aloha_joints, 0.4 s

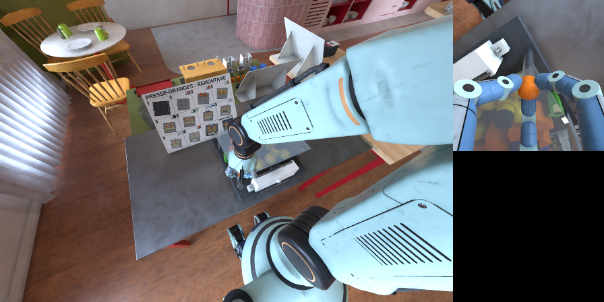R joints -11 -10 144 -4 37 -17, 234 45 966, 0 -1 -100, 86 51 0, 17, tips 0 -17 144, 15 8 144, -14 8 144. Torso joints 254. Base. Camera 38 184 1487, 49 -21 -85, -38 -92 0
[-0.192, -0.168, 2.518, -0.063, 0.640, -0.293, 0.12, 0.000, -0.017, 0.144, 0.015, 0.008, 0.144, -0.014, 0.008, 0.144, 0.254, 0.000, 0.000, 0.000]

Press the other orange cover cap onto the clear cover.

[-0.194, -0.176, 2.512, -0.064, 0.653, -0.292, 0.01, 0.000, 0.005, 0.132, -0.014, -0.006, 0.124, 0.013, -0.007, 0.124, 0.254, 0.000, 0.000, 0.000]
